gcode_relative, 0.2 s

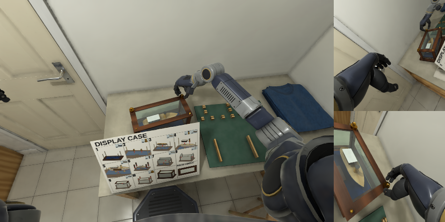R 578 -161 984, 0 -1 -100, 75 66 -1, 24, tips 15 27 124, 24 67 125, 6 67 125, -10 40 66, -21 39 59. L 377 412 1259, 18 -11 -98, -85 49 -21, 66, tips 15 -6 125, 21 -87 125, 4 -87 125, -12 -88 122, -27 -89 109. Base. Head -9 56. Camera 103 -10 1577, 54 -8 -83, -15 -99 0

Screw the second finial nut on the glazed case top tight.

T1 G91 G1 X0.4 Y-0.5 Z-0.3 A-0.1 B-0.1 C14.8 S18.5
T1 M100 (thumb) 0.0 4.2 0.0
T1 M100 (index) 0.1 -5.2 0.4
T1 M100 (middle) 0.0 -3.4 -0.1
T2 G91 G1 X0.2 Y-0.4 Z0.1
